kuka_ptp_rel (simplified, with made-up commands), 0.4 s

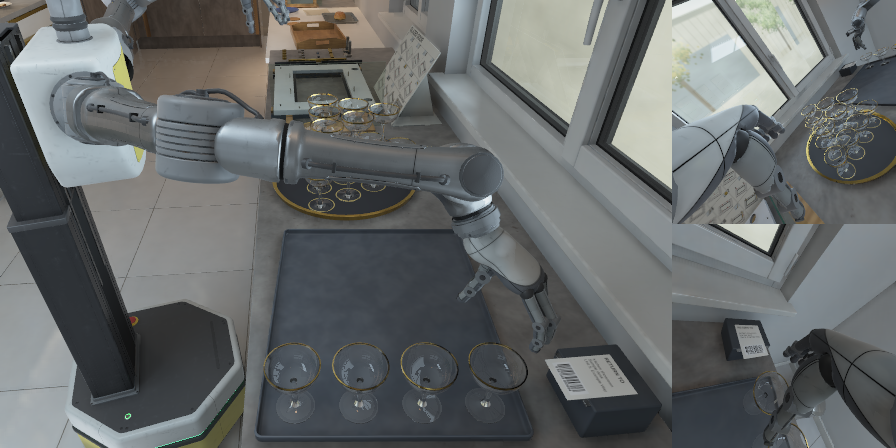R joints 80 86 -93 53 -96 57 -129, 640 -741 195, -1 1 -100, 49 -87 -1, 104, tips 9 -10 133, 25 113 135, 6 112 136, -11 113 131. L joints 11 95 19 127 110 -54 3, 517 346 385, 23 -21 -95, -71 63 -31, 104, tips 9 10 133, 25 -112 135, 6 -113 135, -11 -113 131. Torso joints 681. Base. Camera 249 -1123 704, 26 77 -58, 95 -32 0

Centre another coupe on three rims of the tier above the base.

R: PTP_REL {A1 -4.22, A2 -2.26, A3 0.54, A4 -4.96, A5 2.68, A6 -3.75, A7 -2.82}
L: PTP_REL {A1 -0.05, A2 -0.03, A3 0.08, A4 0.01, A5 -0.01, A6 -0.03, A7 0.01}
